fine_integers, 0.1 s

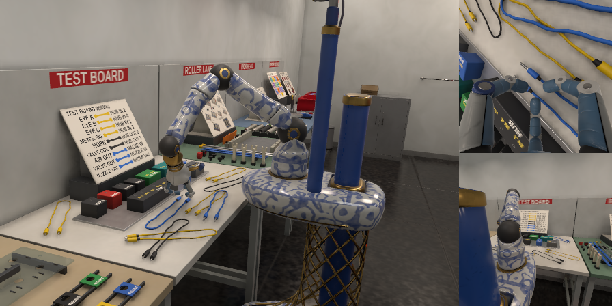R 429 168 52, 1 -53 -85, -3 85 -53, 27, tips 0 -22 133, 19 11 133, -18 10 133. Base. Camera -202 1513 597, 31 -92 -25, -94 -33 5
42926,16827,5244,-529,30139,-8702,2685,0,-2152,13285,1887,1073,13299,-1828,1043,13295,0,0,0

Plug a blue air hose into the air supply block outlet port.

42979,15256,2828,-539,30141,-8685,2370,0,-2019,13086,1501,832,13048,-1443,802,13045,-2,2,2
